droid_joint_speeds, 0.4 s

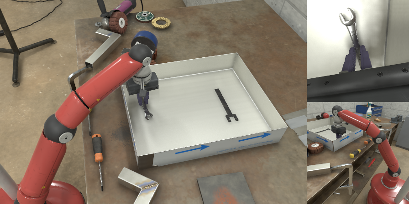R joints -28 28 -7 44 4 108 -72, 540 220 873, 2 1 -100, -100 -8 -2, 13. Torso joints 195. Camera 416 -489 1669, 15 65 -74, 98 -22 0

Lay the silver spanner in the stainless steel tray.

[0.01, 0.03, 0.01, -0.02, -0.01, 0.03, 0.00, 1.00, 0.002]
